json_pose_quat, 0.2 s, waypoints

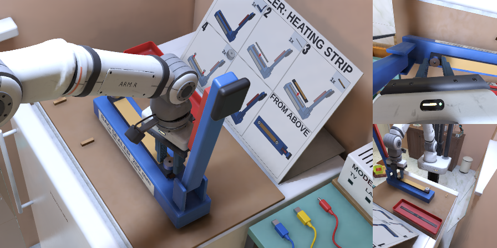R 581 -28 101, -1 -3 -100, -11 99 -3, 33. Base. Camera 73 -575 1077, 46 46 -76, 75 -66 6
{"arm": {"position": [0.581, -0.028, 0.101], "rotation": [0.003, 0.057, -0.998, 0.016], "gripper": 0.033}, "base": [0.000, 0.000, 0.000]}

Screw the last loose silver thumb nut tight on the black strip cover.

{"arm": {"position": [0.581, -0.028, 0.100], "rotation": [0.007, 0.234, -0.972, 0.016], "gripper": 0.032}}
